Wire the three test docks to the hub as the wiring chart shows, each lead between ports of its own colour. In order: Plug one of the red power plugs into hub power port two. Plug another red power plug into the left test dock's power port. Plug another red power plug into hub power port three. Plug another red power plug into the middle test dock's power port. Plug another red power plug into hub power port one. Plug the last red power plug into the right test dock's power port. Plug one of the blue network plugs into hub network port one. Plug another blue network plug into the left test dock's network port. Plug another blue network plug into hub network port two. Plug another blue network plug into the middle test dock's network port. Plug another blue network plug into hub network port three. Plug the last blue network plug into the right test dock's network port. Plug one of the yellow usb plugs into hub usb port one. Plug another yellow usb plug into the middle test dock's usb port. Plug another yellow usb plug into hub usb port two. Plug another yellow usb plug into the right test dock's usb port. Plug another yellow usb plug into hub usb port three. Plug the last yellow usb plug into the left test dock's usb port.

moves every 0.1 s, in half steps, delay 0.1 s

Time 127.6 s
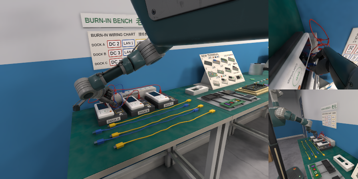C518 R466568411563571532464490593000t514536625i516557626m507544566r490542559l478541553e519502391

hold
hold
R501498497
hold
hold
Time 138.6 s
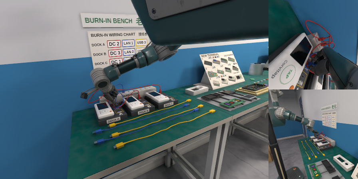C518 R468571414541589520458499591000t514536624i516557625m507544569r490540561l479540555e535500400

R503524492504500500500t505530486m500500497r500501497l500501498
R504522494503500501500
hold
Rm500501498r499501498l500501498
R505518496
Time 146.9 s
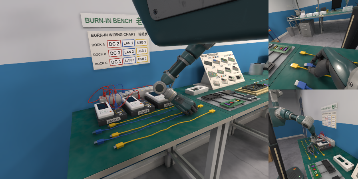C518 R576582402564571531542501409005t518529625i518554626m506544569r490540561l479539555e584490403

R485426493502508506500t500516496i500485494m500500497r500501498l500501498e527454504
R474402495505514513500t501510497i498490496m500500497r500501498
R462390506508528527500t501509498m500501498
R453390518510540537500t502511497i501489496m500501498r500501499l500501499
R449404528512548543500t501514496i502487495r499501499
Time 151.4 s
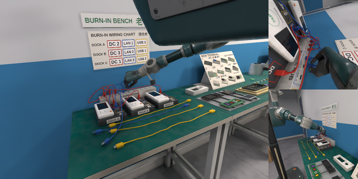C518 R485557450464574557408481466005t514530625i516555627m506545564r490543557l478542552e591491400

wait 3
R499496496
hold
R498496494
hold
hold
R501500497504504499500
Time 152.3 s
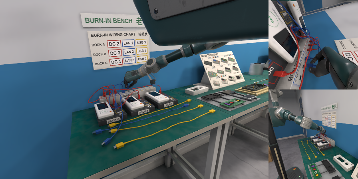C518 R484557450463574557408481466005t514530625i516555627m506545564r490543557l478542552e591491400

R504504499506506500500
R501506497
R500510496
R499508496
R499508496
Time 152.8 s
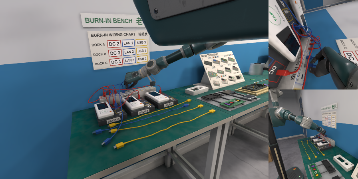C518 R485559451465572559407482468005t514530625i516555627m506545564r490543557l478542552e591491400

R498504494
R498504494t502511497i502488496
Rt503513497i502486495
Rt503515496i502485494r500500499
Rt503516496i502483494m500500499l501500499
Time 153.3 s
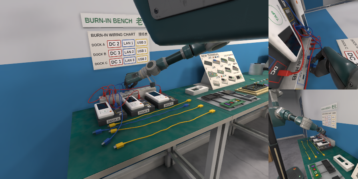C518 R485560450465572560407481468004t513530625i516555626m506545564r490543557l478542552e590493399

Rt503518495i503482493
Rt504522493i504477491
R500504496t506532487i507467483
R503508497t506535485i507465481
R504514499499500503500i507465481
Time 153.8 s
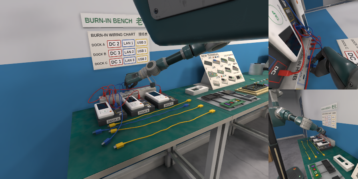C518 R485561450465572559407481468003t512531625i516554626m506545563r490542556l479542551e590493399

R506518500
R508520499499502503500r499501500
R506520500499500503500
R504522500498500501500
R506520500
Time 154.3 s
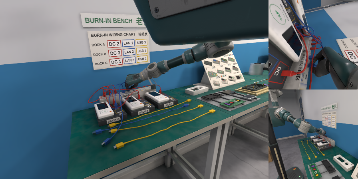C518 R486562450462571559408478468002t510533624i516555627m506545563r490543556l478542551e591500395

R504514500
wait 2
R503514501
hold
R503516501
R503518503
hold
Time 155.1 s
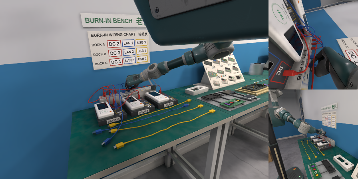C518 R486563451462571559408477468002t509533624i516555627m506545563r490543556l478542551e591502394

R503518503
hold
hold
hold
R501508502t505517495i503480492
R500500500t501500500i500499500
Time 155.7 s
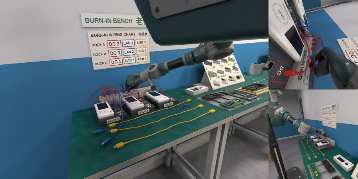C518 R486563451462571559408477468001t508534623i516556627m506545563r490543556l478542551e591503394

R499494498499500498500t500498500i498501500
R499490496t499497500i493502500
R502482493t500497500i498501499
R508476486500498500500t500497500i499501499
R514458475497494503500t503493501i498510498m500500503r500498503l500499503
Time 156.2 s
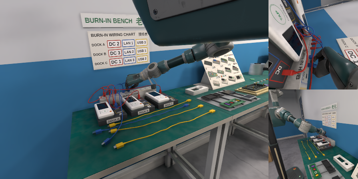C518 R486562450463572559408478469006t508531623i517559627m506545563r490543556l478542551e592499395

R517438466490490508500t505495501i498510497m500500505r500499503e538472494
R512422446475492507500t505498501i498507499m500497506r500498507l501498506e539448502
R505418430456494504500t503502500i499500500m500499506l501499504e531432509
R495434414440498499500t502503500i500497501m500501504r500500504l500500503e518438513
R490458407431502499500m500501504r500500502l500500502
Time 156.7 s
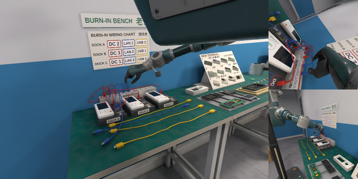C518 R489546438457581540411467470013t514527624i515568625m506543570r490541563l479540557e601487396

R487478404424508497500t501501500r500500502
R490486406422510498500m500500502
R489494404422512498500m500500502l501500501
R488498402424514497500r500499501
R488502402428516496500
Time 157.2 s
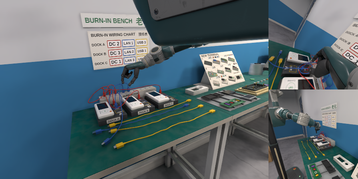C518 R486542412459590484409459503010t515529624i515565626m506544574r490541565l479539559e602482397

R488504402434518495500
R488510402441520492500
R489516404448520492500e494504502
R490526406455518489500e491508504
R491536409462518489500e484514504
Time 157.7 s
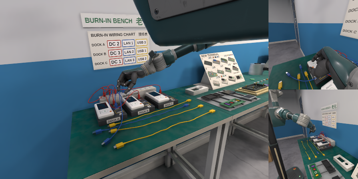C518 R483544386457572446411474537010t515529624i515565626m506544574r490540566l479539559e601484397

R491552414470518488500
R493566421475520486500
R492576428484518485500
R486578435492514486500
R479572444502508484500
